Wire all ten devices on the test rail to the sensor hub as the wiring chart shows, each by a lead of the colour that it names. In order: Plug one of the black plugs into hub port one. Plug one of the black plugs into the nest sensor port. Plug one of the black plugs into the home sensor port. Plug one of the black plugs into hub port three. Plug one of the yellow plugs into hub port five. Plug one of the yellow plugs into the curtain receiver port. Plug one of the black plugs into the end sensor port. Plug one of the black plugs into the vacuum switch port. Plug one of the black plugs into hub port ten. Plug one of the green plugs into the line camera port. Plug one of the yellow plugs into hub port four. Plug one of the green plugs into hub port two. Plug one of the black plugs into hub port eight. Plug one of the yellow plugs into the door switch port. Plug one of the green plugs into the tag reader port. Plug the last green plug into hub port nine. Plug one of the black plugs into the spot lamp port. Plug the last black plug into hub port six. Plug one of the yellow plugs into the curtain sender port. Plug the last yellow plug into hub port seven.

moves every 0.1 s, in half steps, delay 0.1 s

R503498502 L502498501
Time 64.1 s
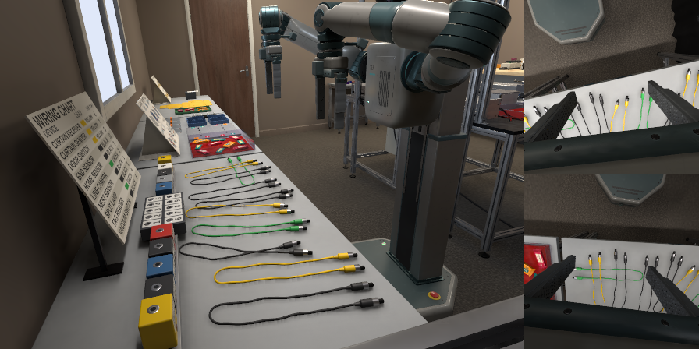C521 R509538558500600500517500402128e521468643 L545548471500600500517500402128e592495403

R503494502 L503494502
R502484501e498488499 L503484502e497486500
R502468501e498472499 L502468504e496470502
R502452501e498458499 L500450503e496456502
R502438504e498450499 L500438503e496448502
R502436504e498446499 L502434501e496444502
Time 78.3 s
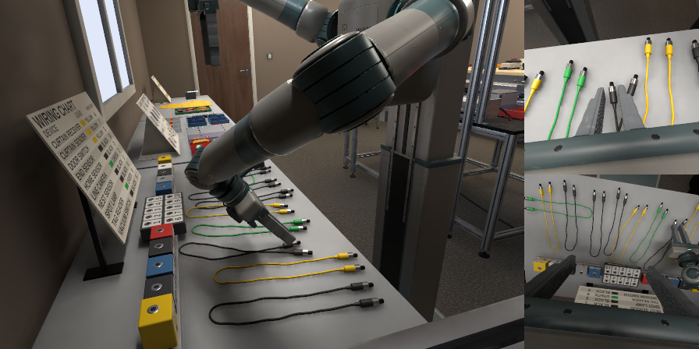C521 R466505479500600500526500403128e471435564 L510604413561576520531500405024e525509352

L502520501
L502512501
hold
hold
hold
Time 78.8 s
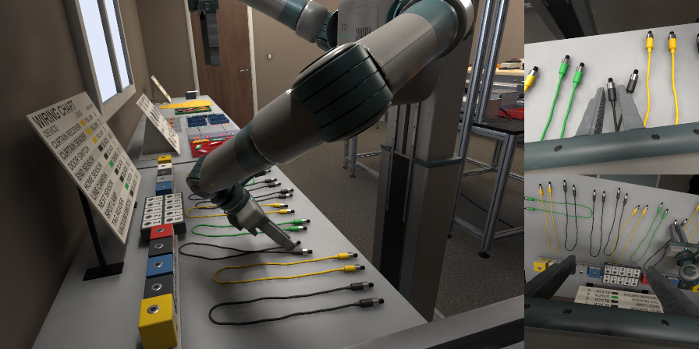C521 R466505479500600500526500403128e471435564 L510607413561577520531500405024e525511352

L502498501500500500476
hold
hold
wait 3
L496472502497500508500
L486446505494500518500
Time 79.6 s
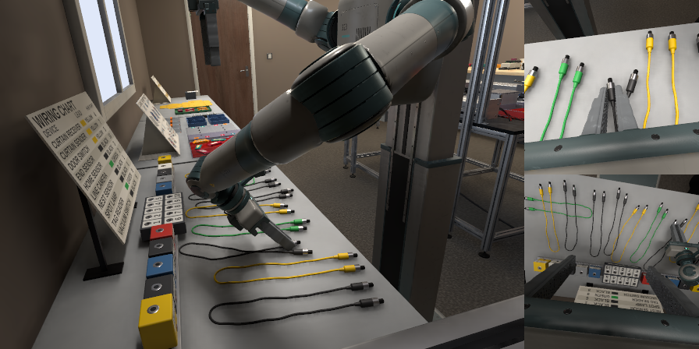C521 R466505479500600500526500403128e471435564 L510607413561577520531500405014e525511352

L467420510491500531500e504428478
L449412514489500540500
L431414517489502544500
L417420519487502546500
L406430521486502547500
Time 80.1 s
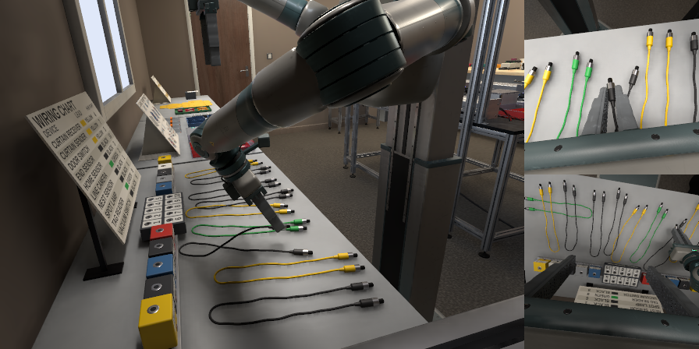C521 R466505479500600500526500403128e471435564 L501592415541590513530500405014e525495348

L400438521486500547500
L396446523488500549500e473448522
L393452524488502549500
L392458525486502550500
L389464526486502550500
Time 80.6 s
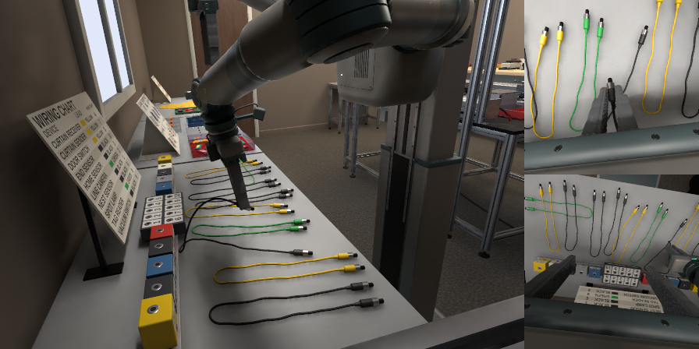C521 R466505479500600500526500403128e471435564 L480581419509600503529501404014e521485352

L386470526486502550500
L386474523486502550500
L386482523486502550500e464498540
L386488523486502550500e463506542
Re497504498 L384496522486502550500e462518546
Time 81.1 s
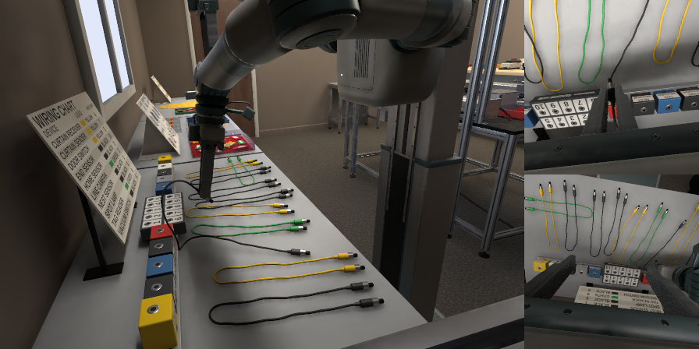C521 R466505479500600500526500403128e471435564 L456576423475596493528501404014e513483359

L386504520486502550500e460530548
L385516518486500550500
L389526516486500550500
L400538511486502550500
L417548506485502549500
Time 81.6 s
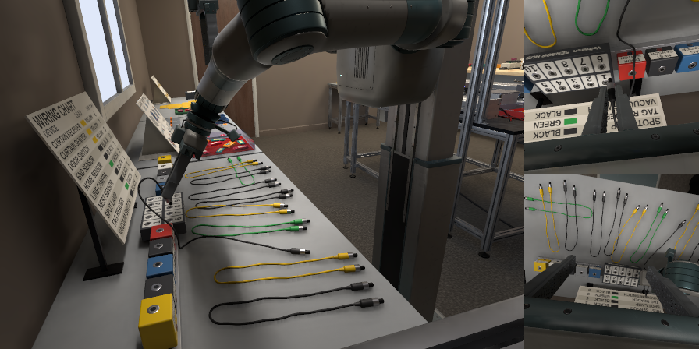C521 R466505479500600500526500403128e471435564 L432578427444581484527500404014e506492369

L443548502488502541500e490578530
L466542499491502531500
L484526498495500519500
L496514499
L500504500499500504500
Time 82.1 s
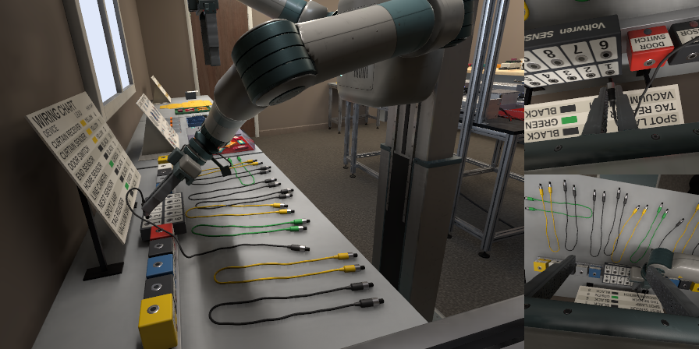C521 R466505479500600500526500403128e471435564 L422586427426565480526500403014e505503373

hold
hold
hold
hold
L504504498
L502508497
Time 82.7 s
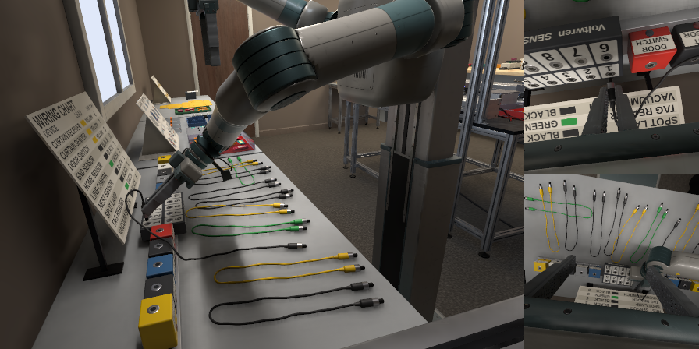C521 R466505479500600500526500403128e471435564 L421587427426564480526500403014e505504373

L502512497
L504514498
L503518500
L503522500
L501526498
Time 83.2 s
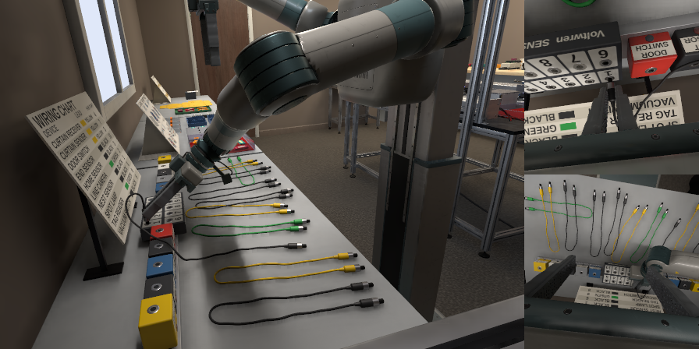C521 R466505479500600500526500403128e471435564 L422590426426564480526500403014e505507373

L501530498
L501528498
L501524498e497506508
L501506498
L501498498
